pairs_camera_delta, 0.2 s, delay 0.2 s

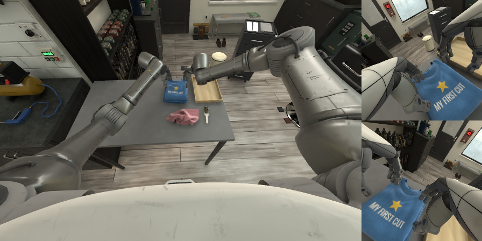R 35 -260 824, -20 57 80, -8 -82 57, 56, tips 13 15 134, 25 87 135, 7 87 136, -11 88 131. L -87 -263 825, 20 59 78, -23 80 -55, 55, tips 13 -15 134, 25 -87 136, 7 -87 136, -11 -88 131. Base. Camera 682, 0 -54 -84

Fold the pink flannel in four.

R: position x=+13 y=+27 z=-19 rotation rx=+1.0 ry=-1.3 rz=-3.6 grip=-15 thumb thumb_x=+1 thumb_y=+7 thumb_z=+0 index index_x=+0 index_y=-7 index_z=+0 middle middle_x=+0 middle_y=-7 middle_z=-1 ring ring_x=+0 ring_y=-7 ring_z=+0 | L: position x=+1 y=+38 z=-25 rotation rx=+1.0 ry=-5.9 rz=-7.8 grip=-14 thumb thumb_x=+1 thumb_y=-6 thumb_z=+1 index index_x=+0 index_y=+8 index_z=+0 middle middle_x=+0 middle_y=+9 middle_z=+0 ring ring_x=+0 ring_y=+7 ring_z=+0 | base forward=+0 left=+0 turn_left=+0.0
